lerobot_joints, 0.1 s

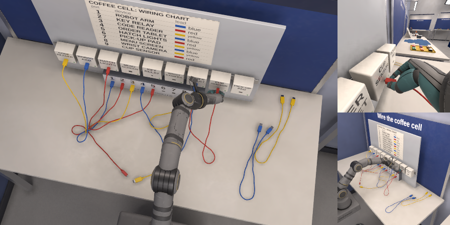R joints -7 43 -8 65 128 -50 -40, 694 -100 192, 69 -7 -72, -10 -100 0, 0, tips 10 32 104, 13 50 105, 6 38 53. Torso joints 507. Base. Camera -37 -53 1755, 36 8 -93, 20 -98 0
{"j1.pos": -6.6, "j2.pos": 42.9, "j3.pos": -7.8, "j4.pos": 64.5, "j5.pos": 127.8, "j6.pos": -49.7, "j7.pos": -39.5, "grip.pos": 0, "thumb_x.pos": 10.4, "thumb_y.pos": 31.8, "thumb_z.pos": 103.7, "index_x.pos": 13.2, "index_y.pos": 49.6, "index_z.pos": 104.7, "middle_x.pos": 5.8, "middle_y.pos": 38.1, "middle_z.pos": 52.7, "t1.pos": 507.2, "forward.pos": 0.0, "left.pos": 0.0, "turn_left.pos": 0.0}

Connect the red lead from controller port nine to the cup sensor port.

{"j1.pos": -6.4, "j2.pos": 44.3, "j3.pos": -7.4, "j4.pos": 62.5, "j5.pos": 128.1, "j6.pos": -49.8, "j7.pos": -40.1, "grip.pos": 0, "thumb_x.pos": 18.5, "thumb_y.pos": 57.0, "thumb_z.pos": 91.7, "index_x.pos": 18.6, "index_y.pos": 22.9, "index_z.pos": 91.1, "middle_x.pos": 5.8, "middle_y.pos": 38.1, "middle_z.pos": 52.7, "t1.pos": 507.1, "forward.pos": -0.1, "left.pos": 0.0, "turn_left.pos": 0.0}
